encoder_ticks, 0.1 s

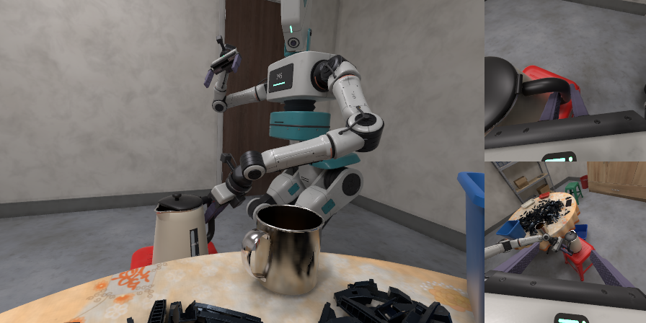R joints 67 37 -26 130 -92 89 47, 395 -43 995, 36 72 -59, 65 -65 -39, 128. L joints 22 48 -43 82 -91 46 -54, 496 225 513, 31 -58 -75, -85 -53 6, 23. Torso joints 174. Camera 661 945 823, -35 -92 -17, -94 35 3
2812,2470,1754,3531,1000,3060,2586,128,2301,2599,1555,2984,1011,2575,1431,23,174

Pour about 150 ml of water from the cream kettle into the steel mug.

2813,2469,1753,3529,1000,3060,2586,128,2295,2596,1559,2976,1022,2569,1412,54,174
